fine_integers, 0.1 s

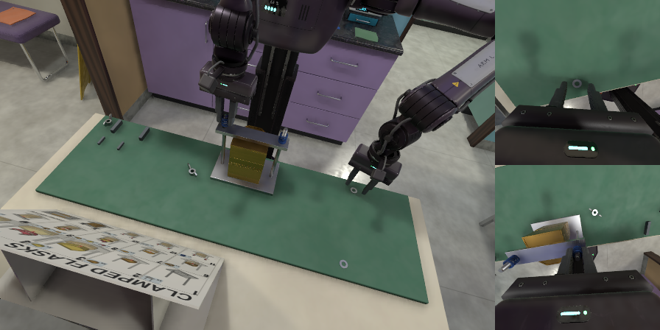R 416 -68 1055, 0 0 -100, -9 -100 0, 18. L 376 321 900, 0 0 -100, -35 -94 0, 40. Base. Camera 873 47 1466, -63 -6 -77, -24 96 12
41597,-6769,105532,31368,-1378,-57,1775,37621,32104,89980,-30928,5515,-14,3980,0,0,0

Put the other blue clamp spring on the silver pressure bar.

41619,-6762,105075,31364,-1379,-52,794,37639,32114,89969,-30936,5517,-20,3980,-11,6,2
